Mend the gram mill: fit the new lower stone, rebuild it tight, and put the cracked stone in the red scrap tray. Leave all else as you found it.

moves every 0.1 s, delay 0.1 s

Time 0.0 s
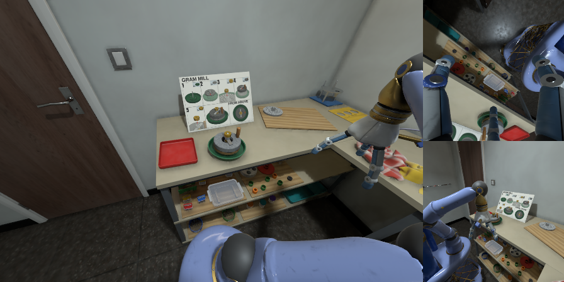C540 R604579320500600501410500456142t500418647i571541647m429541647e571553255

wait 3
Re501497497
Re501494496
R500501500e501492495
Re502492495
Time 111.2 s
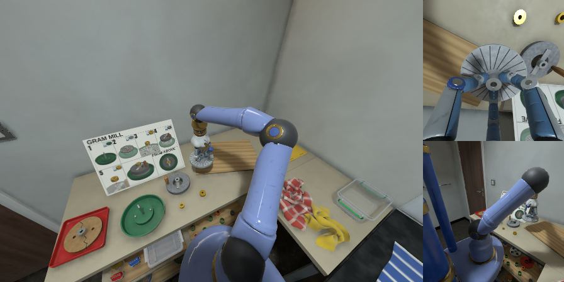C540 R487633377500600501400500496021t500482646i516510646m484509646e545559325

R474496471
R472498472499501501500
R472499473
R473499473500501500500
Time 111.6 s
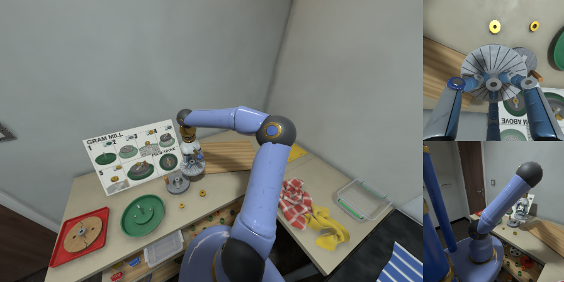C540 R476632364500600501400500497021t500482646i516510646m484509646e541555322

R473498473500502500500e482491494
R472498472
R473498473
R473498473499501500500
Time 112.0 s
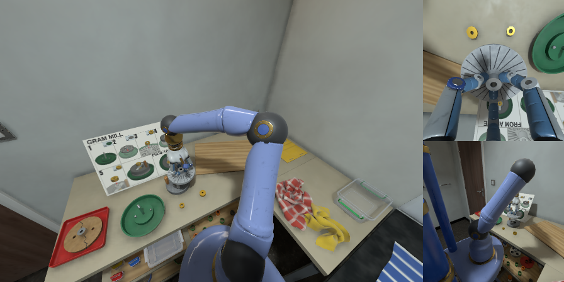C540 R463632352501600501400501499021t500482646i516510646m484509646e533551320

R472498473500502500500
R471498472500502501500
R472498472i476482483m523485484
R472499472500501500500
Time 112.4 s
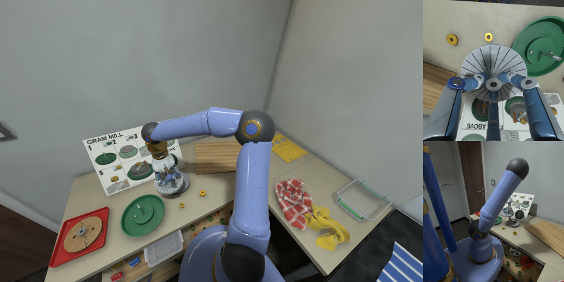C540 R451632340501600501400501502021t500482646i516510646m484509646e525549319

R472501474500501500500
R471502474499501501500
R471503476499502501500
R471504477
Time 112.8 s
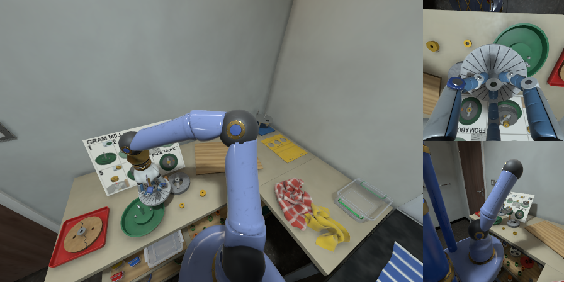C540 R439633328501600500400501503021t500482646i516509646m484509646e515550319

R473504479
R478503482500501501500
R483501486
R489500492e491508507
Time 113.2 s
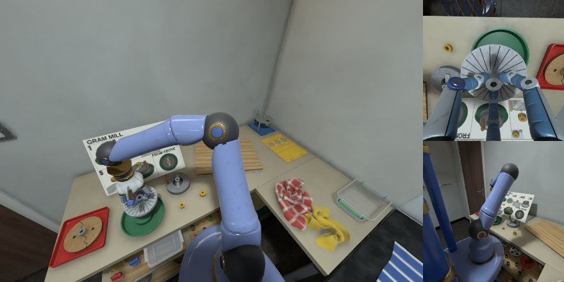C540 R427636319500600500400500505021t500482646i516509646m484509646e504552320

Re497507507
R500499500
R501498499
R500498499
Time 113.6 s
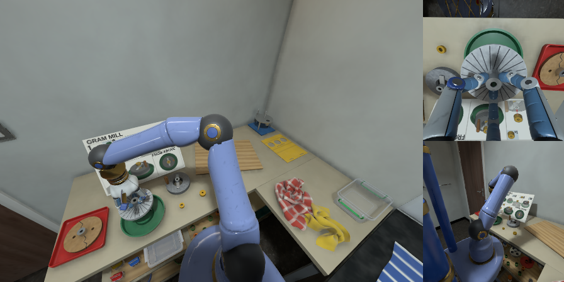C540 R424636317500600500400500505021t500482647i516509646m484509646e502554321

hold
hold
R501499500
R502499501 B500501500
R503498502 B499503500
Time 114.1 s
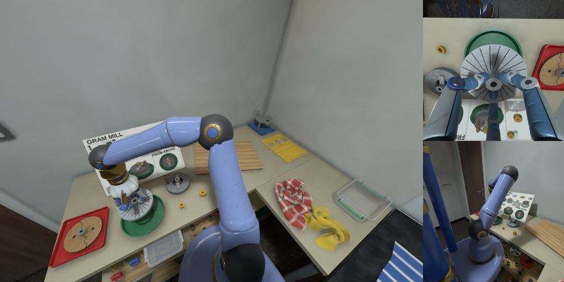C540 R424636317500600500400500505021t500482647i516509646m484509646e502554322

R504498502 B499504500
R505498503 B499505500
R505498505 B499506500
R506499505 B498508500
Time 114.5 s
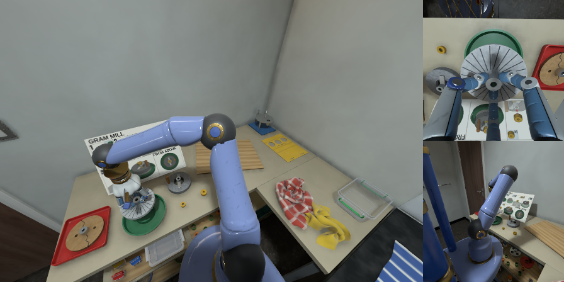C540 R426636318500600500400500505021t500482647i516509646m484509646e504554322

R507499505 B498509500
R508498506 B498510500
R509498507 B498510500
R509498506 B498511500
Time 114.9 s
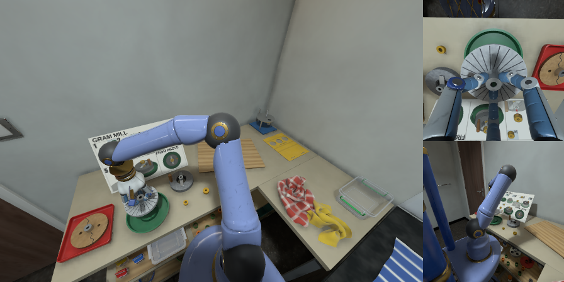C540 R429636321500600500400500505021t500482646i516509646m484509646e507553322

R510498507 B498512500
R511499508 B497513500
R511499509500500499500 B497514500
R512498509t501522488m522485485 B497515500
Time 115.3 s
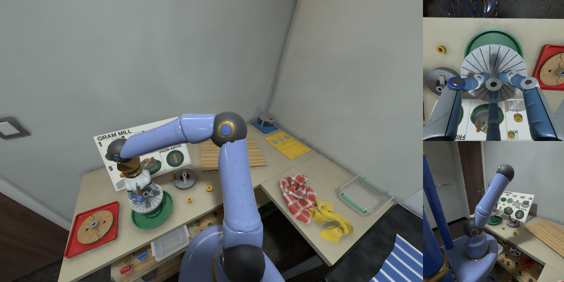C540 R433636324500600500400500505021t500482647i516509646m484509646e511552322

R512498509 B497515500
R513498509 B497515500
R512498509 B497516500
R513499511 B497517500
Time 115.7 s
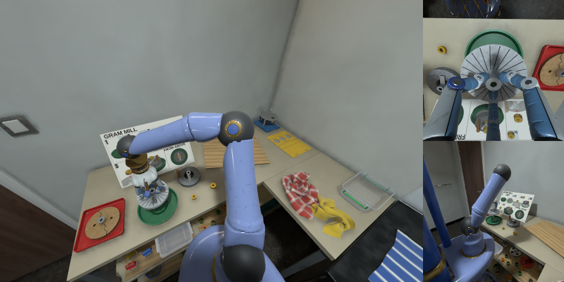C540 R439636328500600500400500505021t500482647i516509646m484509646e515552323

R513499510 B497517500
R514498510 B497516500
R514498510 B497516500
R513499510 B496517500
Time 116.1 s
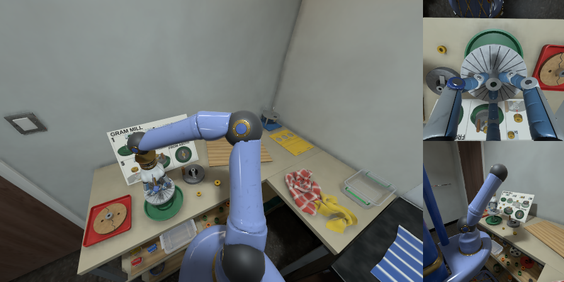C540 R445636333500600500400500505021t500482647i516509646m484509646e521552322

R513499510 B496517500
R513498510 B497516500
R513498510 B497516500
R512499509 B497515500
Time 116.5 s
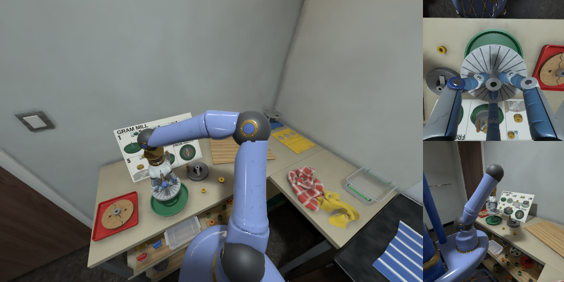C540 R450636337500600500400500505021t500482647i516509646m484509646e525552322

R513499509 B497515500
R512498509 B497515500
R511498509 B497514500
R510498508 B497513500
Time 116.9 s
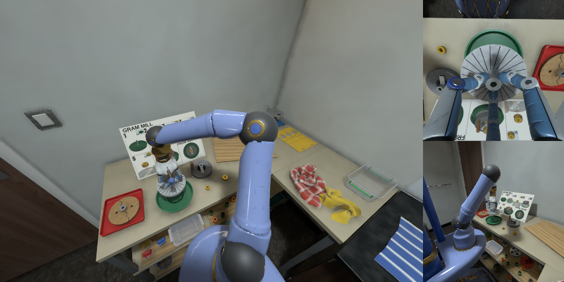C540 R456636341500600500400500505021t500482647i516509646m484509646e530552322

R511498508 B498513500
R509498507 B498512500
R508499507 B498511500
R509499506 B498510500
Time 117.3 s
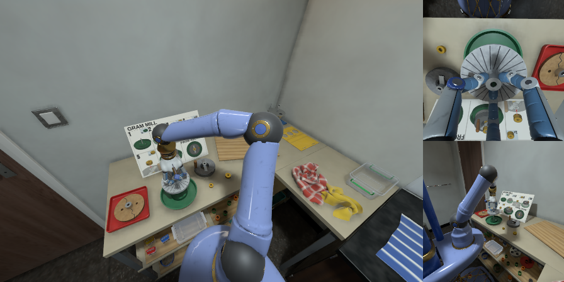C540 R460636345500600500400500505021t500482647i516509646m484509646e533552321

R508498505 B498509500
R506498504 B498508500
R506499504 B499507500
R505499504 B499505500
